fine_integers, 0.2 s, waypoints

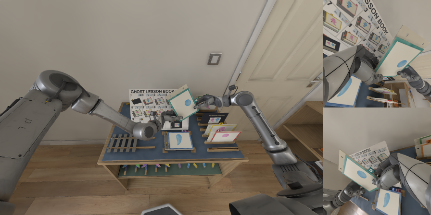R 560 -305 1053, -10 93 -36, 96 -1 -29, 0, tips 17 41 133, 26 57 135, 6 56 134, -11 54 131. L 543 -208 1012, -4 -100 -7, -93 1 37, 23, tips 15 -31 134, 26 -70 135, 6 -71 135, -11 -44 71. Base. Head -12 41. Camera 138 -20 1465, 73 -15 -67, -20 -98 0
55951,-30528,105329,-15650,-12728,-7485,0,1700,4077,13344,2551,5705,13550,635,5603,13364,-1084,5422,13102,54258,-20808,101223,14043,-9889,8638,2274,1542,-3143,13403,2562,-6985,13511,644,-7088,13473,-1064,-4364,7097,0,0,0,-2052,7238

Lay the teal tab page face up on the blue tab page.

55950,-30544,105334,-15640,-12721,-7492,0,1501,6284,12442,2261,4415,13033,639,5160,13135,-1082,5134,12974,54252,-20803,101221,14043,-9888,8638,1465,1646,-3567,13402,2562,-6601,13509,644,-6688,13473,-1067,-4425,7142,-4,0,4,-2053,7238
